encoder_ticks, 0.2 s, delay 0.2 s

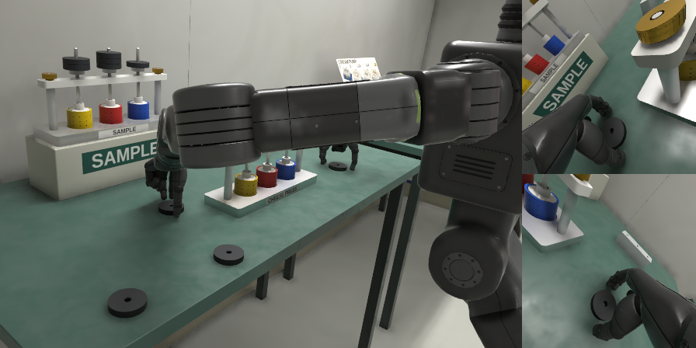R joints 79 76 -100 119 46 -42 49, 433 -307 867, 2 0 -100, 97 24 2, 75, tips 15 1 124, 24 92 126, 6 92 125, -10 40 66, -22 39 59. L joints 81 57 -97 93 75 -38 13, 541 261 869, 1 0 -100, -87 49 -1, 75, tips 15 -1 124, 24 -92 126, 6 -92 125, -10 -40 66, -21 -39 59. Torso joints 305. Base. Camera -119 847 1272, 55 -76 -35, -79 -61 9
2948,2910,905,3398,2573,1572,2602,75,15,1,124,24,92,126,6,92,125,-10,40,66,-22,39,59,2973,2693,943,3103,2900,1620,2197,75,15,-1,124,24,-92,126,6,-92,125,-10,-40,66,-21,-39,59,305,0,0,2048

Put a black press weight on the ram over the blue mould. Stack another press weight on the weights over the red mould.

2946,2906,906,3399,2574,1565,2610,70,15,6,124,24,90,126,6,88,125,-10,40,66,-21,39,59,2971,2696,943,3104,2899,1622,2196,71,15,-5,124,24,-89,126,6,-88,125,-10,-40,66,-21,-39,59,305,0,0,2048
